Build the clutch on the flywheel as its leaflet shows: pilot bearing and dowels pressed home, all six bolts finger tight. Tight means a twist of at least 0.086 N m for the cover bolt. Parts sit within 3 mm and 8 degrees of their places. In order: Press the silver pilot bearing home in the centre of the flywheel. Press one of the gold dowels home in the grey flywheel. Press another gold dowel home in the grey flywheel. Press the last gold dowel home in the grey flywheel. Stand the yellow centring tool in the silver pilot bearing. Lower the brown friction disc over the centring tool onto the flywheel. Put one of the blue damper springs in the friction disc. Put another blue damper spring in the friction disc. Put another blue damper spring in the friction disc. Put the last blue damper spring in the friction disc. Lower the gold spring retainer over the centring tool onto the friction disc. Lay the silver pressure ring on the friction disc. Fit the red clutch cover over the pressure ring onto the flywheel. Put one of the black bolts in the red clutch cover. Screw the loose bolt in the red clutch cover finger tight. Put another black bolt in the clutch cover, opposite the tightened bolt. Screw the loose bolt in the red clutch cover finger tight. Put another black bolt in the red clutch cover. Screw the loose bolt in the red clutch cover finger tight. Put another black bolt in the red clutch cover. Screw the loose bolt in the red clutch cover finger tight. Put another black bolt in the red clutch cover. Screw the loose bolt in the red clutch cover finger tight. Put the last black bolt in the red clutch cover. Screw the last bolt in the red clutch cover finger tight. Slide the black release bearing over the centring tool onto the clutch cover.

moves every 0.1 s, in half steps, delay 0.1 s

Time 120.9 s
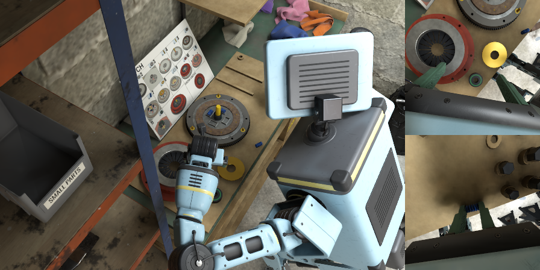C555 R584805501500600500569500573027e653749536 L502769409504594533600500490110e492732315

R500474500
R495460497
R487454495500498500500
R464458483500496500500
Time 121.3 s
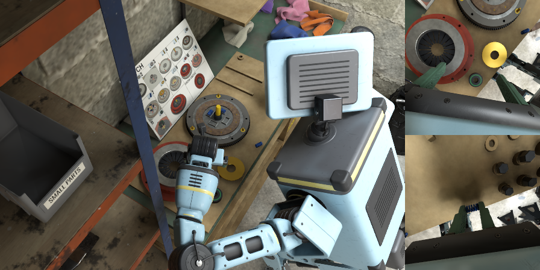C555 R583799501500600500568500573027e653747536 L502769409504594533600500490110e492732315

R443470471500494500500
R428474460500492500500e402460502
R423476457500492500500e401460496
R419476456500492500500e398464489
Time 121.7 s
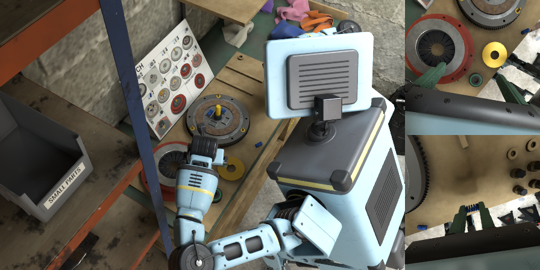C555 R571792494500600501565499576027e638741537 L502769409504594533600500490110e492732315

R415480457498490500500e398472483
R412488461498490500500e403478477
R411496464500492502500
R411500466500492502500
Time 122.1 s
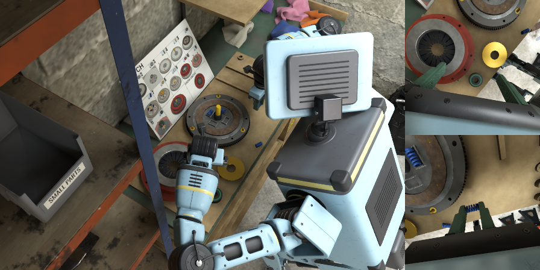C555 R552788486501600500559500580027e616734534 L502769409504594533600500490110e492732315

R413498467500492502500
R415498467500492500500
R417496466500492502500
R431500472500492502500e441496463
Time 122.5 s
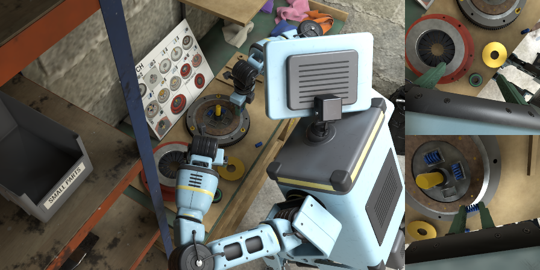C555 R533788478501600500555499584027e597733527 L502769409504594533600500490110e492733315

R446504479e457496470
R463510487
R476516493500498500500
R487518497
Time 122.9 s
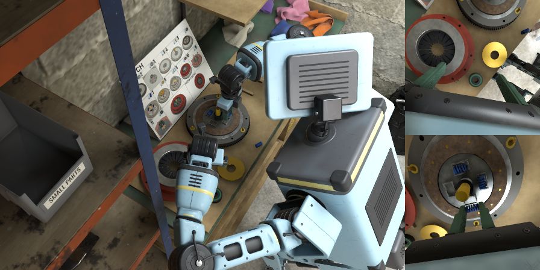C555 R523789474500600500552500585027e586733520 L502769408504594533600500490110e492733315

R494514499
R500512500
R502512500
hold
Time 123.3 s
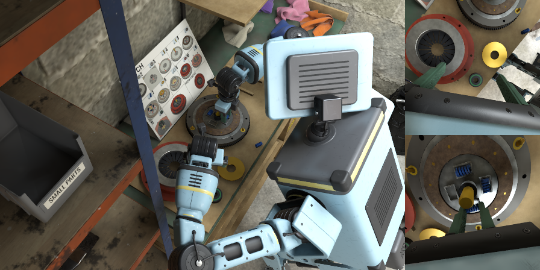C555 R522792474500600500551499586027e584735519 L502769409504594533600500490110e492733315

hold
hold
R500502502
hold
R500504500
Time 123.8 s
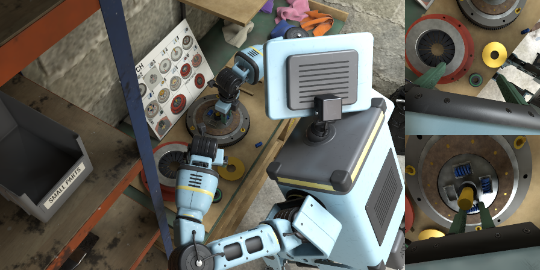C555 R522793474500600500551499586027e584735519 L502769408504594533600500490110e492733315

R500504500
R500506500
hold
R500506500
R498508500
hold
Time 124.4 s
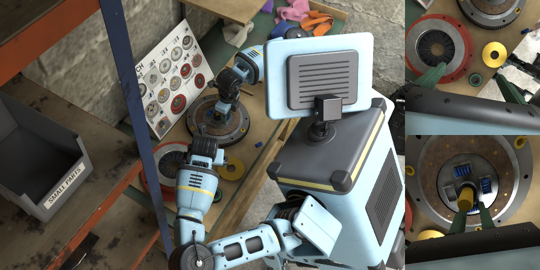C555 R522794474500600501551499586027e584736519 L502769408504594533600500490110e492733315

hold
hold
hold
hold
hold
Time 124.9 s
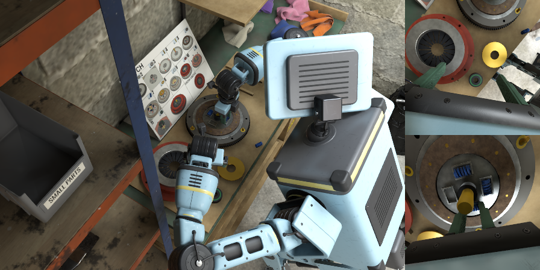C555 R521795474500600500551500586027e584736519 L502769408504594533600500490110e492733315

R500500500500500500515
R500500500500500500509
hold
hold
hold
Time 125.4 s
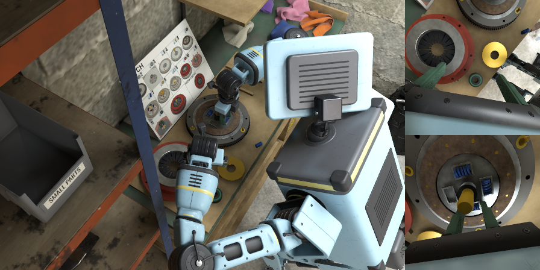C555 R521795474500600500551500586036e584736519 L502769409504594533600500490110e492733315

hold
R502490500
R504478497500500500505
R511472494500504502500
R521474485500508500500
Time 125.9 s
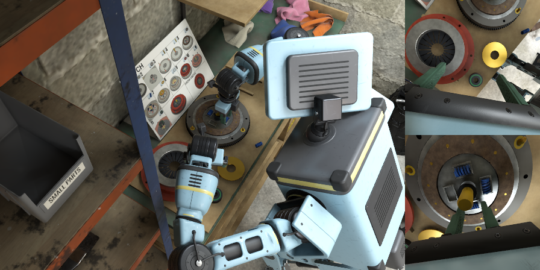C555 R522793474500600500551500586038e584735519 L502769409504594533600500490110e492733315

R536482476500514500497
R550492465500520500500e515482505
R561500459500524500500e518482506
R568502455500528500500e515482505
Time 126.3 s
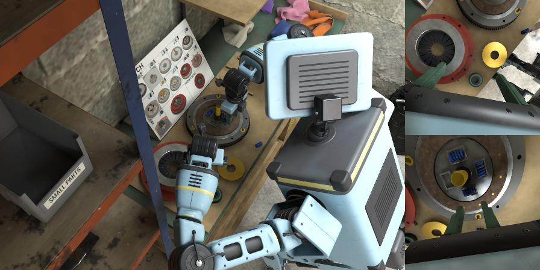C555 R529789469500600501560500580038e587732520 L502769409504594533600500490110e492733315

R571504450500528498500e511484502
R571508448498528498500e506484499
R564520454498526500500
R553526460500524500500
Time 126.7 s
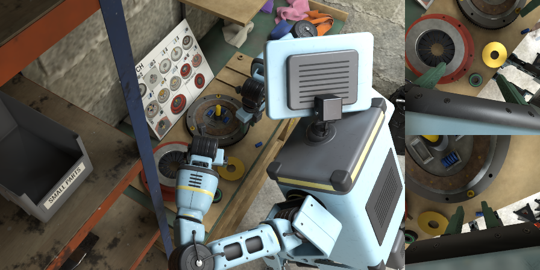C555 R544790459500600501575500566038e589728521 L502769408504594533600499490110e492732315

R542530469500520498500
R532526475500514498500
R519524486500508500500
R509520494
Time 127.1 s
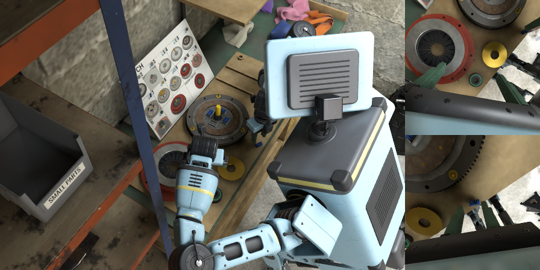C555 R553795451500600501584500555038e587728519 L502769408504594533600500490110e492732315

R502512500
hold
hold
hold
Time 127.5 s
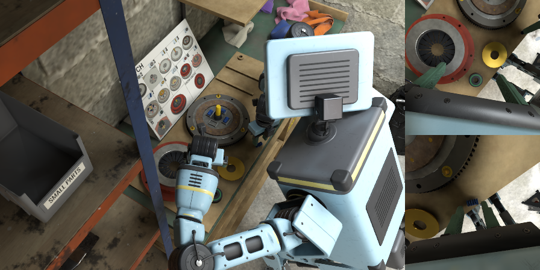C555 R554798451500600501584500554038e587730519 L502769409504594533600500490110e492732315

R500508500
R500516500500500500503
R498522500e496506499
R498524500500500500497
R498522500
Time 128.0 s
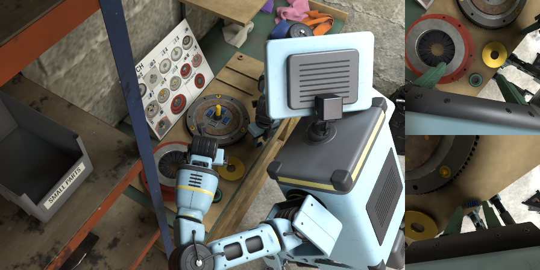C555 R554801451500600501584500553041e586731519 L502769409504594533600500490110e492732315

R500518502
hold
R500502500
hold
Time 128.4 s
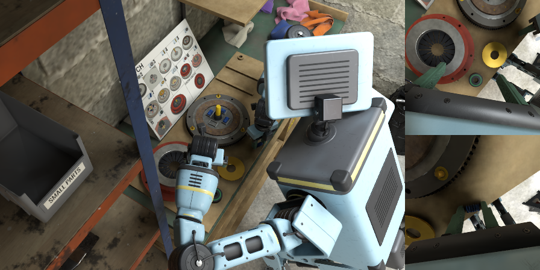C555 R554805451500600501584500554036e585733519 L502769409504594533600500490110e492732315

R500500500500500500464
hold
hold
hold
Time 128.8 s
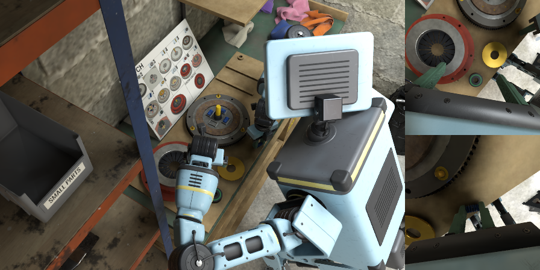C555 R554805451500600501584500553027e585733519 L502769409504594533600500490110e492732315

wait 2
R500488500
R500474500
R500458500
R498452502500502500500
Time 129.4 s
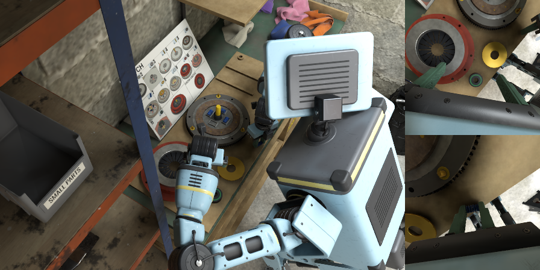C555 R554802451500600501585500553027e586732519 L502769409504594533600500490110e492732315

R488456501500510500500
R476466501500518500500e502476491
R465476501500526500500e495480487
R459482500500532500500e489486486
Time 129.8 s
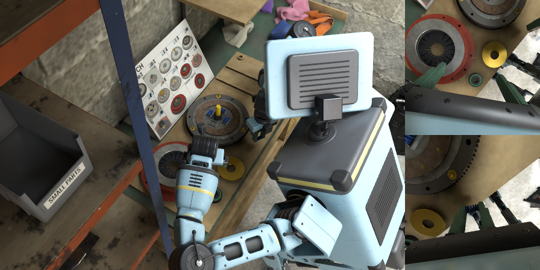C555 R551793451500600501588500548027e587727519 L502769409504594533600500490110e492733315

R457484501500534500500e487490484
R456484503500534500500e487490484
R456484503500534500500e487490484
R454484506500534502500
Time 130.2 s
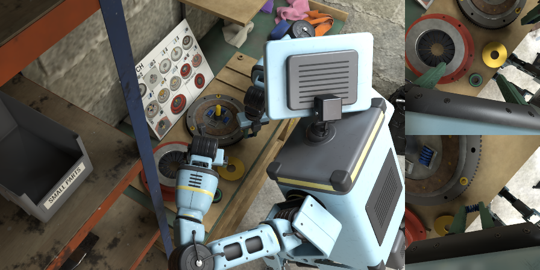C555 R542790452500600500597499525027e585724515 L502769408504594533600500490110e492733315

R450492517500534502500
R446496526500536500500
R445500530500536500500
R447500530500534502500
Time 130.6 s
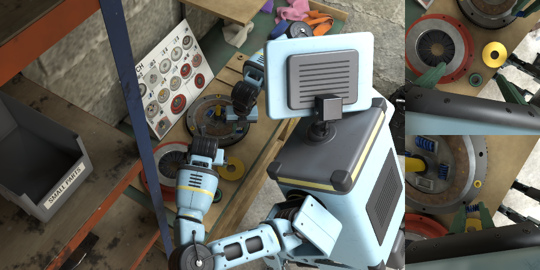C555 R532787455501600500600499498027e582724513 L502769408504594533600500490110e492732315

R447500530500534502500
R447500528500534500500e487500486
R450500527500532500500e487498484
R456500524500528502500
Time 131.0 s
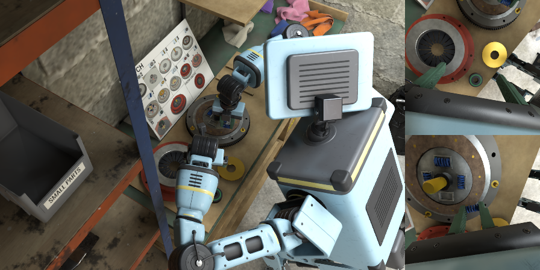C555 R520787462501600500596499473027e579725511 L502769409504594533600500490110e492732315

R466500522500522502500
R475504518500516500500
R481506518500514500500
R484508520500512500500
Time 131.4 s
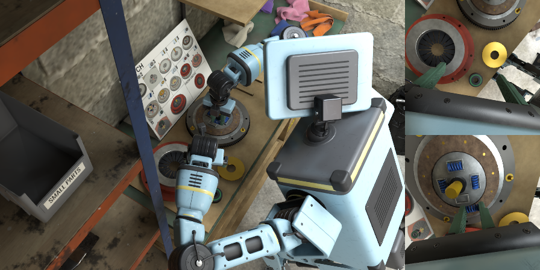C555 R513788466500600500590500457027e577726509 L502769409504594533600500490110e492733315

R486510519500510500500
R489514515500508500500
R492514510
R495514507500502500500
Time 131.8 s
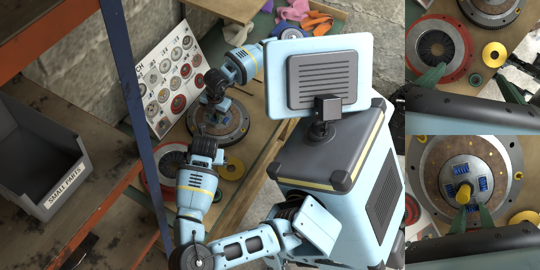C555 R510790470500600500586500450027e576727509 L502769409504594533600500490110e492733315

R498512502
R500510500
R500506500
hold
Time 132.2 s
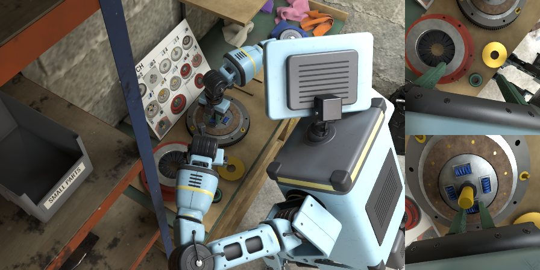C555 R509792471500600500586500449027e576729509 L502769409504594533600500490110e492733315

hold
hold
R502502500
hold
R500504502
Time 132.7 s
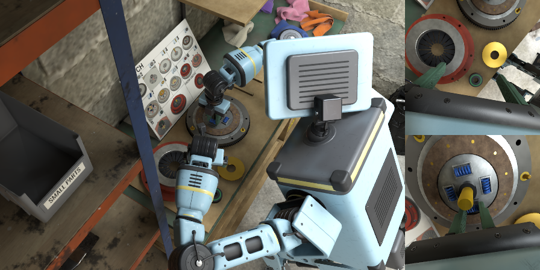C555 R509793471500600500586500449027e576729509 L502769409504594533600500490110e492733315

R498504500
R500506500
R500506498
R500506500
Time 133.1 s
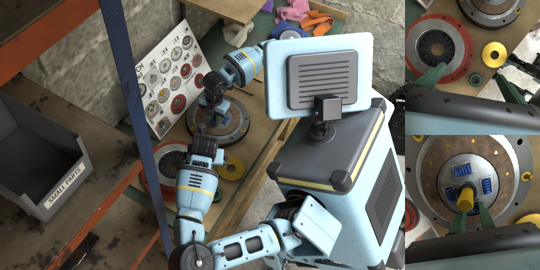C555 R509794471500600500586500449027e576730509 L502769409504594533600500490110e492733315

R500506500
hold
hold
R500500500500502500515
R500500500500502500509
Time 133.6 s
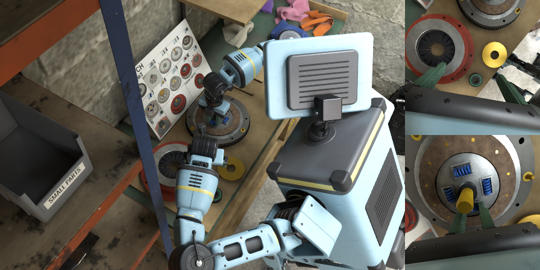C555 R509795471500600500586500449027e575730510 L502769408504594533600500490110e492733315

hold
hold
hold
hold
R500490500 L502500489502498500500
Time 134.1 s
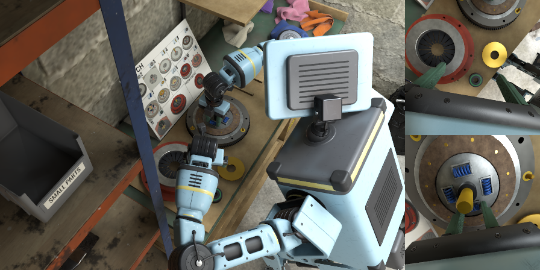C555 R509795471500600500586500448036e575730510 L502769409504594533600500490110e492733315

R500478498500498500500 L506502478502496500500
R498470492500496500505 L511502463504494499500
R501470485500494500512 L512502450504492499500e520532449
R504480471500486500500 L513502436504488499500
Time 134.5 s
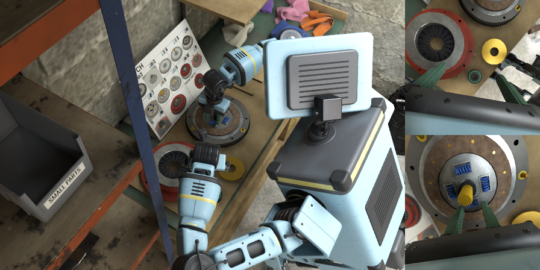C555 R509790470500600500587500450048e576728509 L504769401503593536600499495110e496737307

R507488454500476500510 L515502425504486501500
R509496447502472500500 L514500421506488501500
R512498452502470500507e488490480 L511504418506488499500
R512500461500468500500 L505506415506488499500
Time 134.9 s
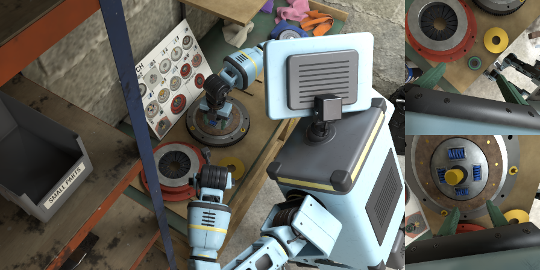C555 R510788461500600501594500465064e574727506 L506770387499592539600500503110e503743294

R512502469498470500508 L498506413506488501500
R512504471500470500500 L492506414504490501500
R514504470500470500507 L488508415504490501500
R515504472500470500500 L486510415504490499500
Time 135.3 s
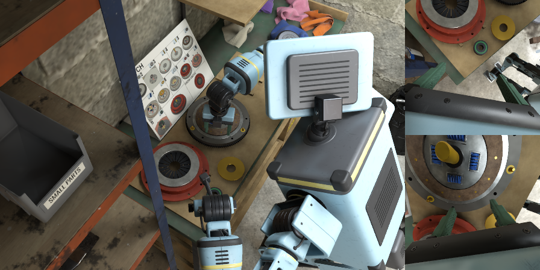C555 R513788454500600501599500488079e572726504 L505771368495590543599500511110e521754278

R513502475500470500507 L489510419504490499500
R511502475500470500500 L489508431502492500500
R513504473500470498507 L490508443502494502500
R513504473500470498500 L493504458502496502500
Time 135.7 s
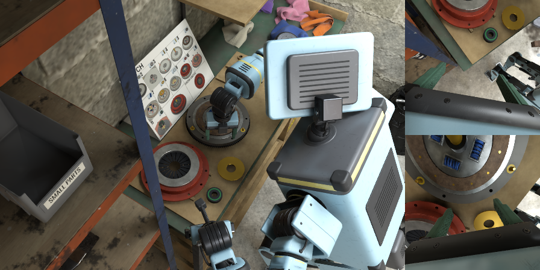C555 R516789448500600501599500510093e571727502 L503773352492589546598499518110e539763270

R513504473500470500508 L496502472500496500500
R513504473500470500500 L497500486500498500500
R511504475500472500506e494498489
R511504475500472500500e494498489
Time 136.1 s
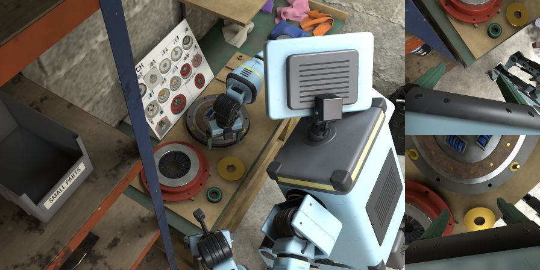C555 R519790442500600501595500532108e569728501 L502773347491588547598499520110e545766268

R511506473500474500500e492502489
R511508473500478500500e491504488
R510510471498484500500
R512512471500488500500
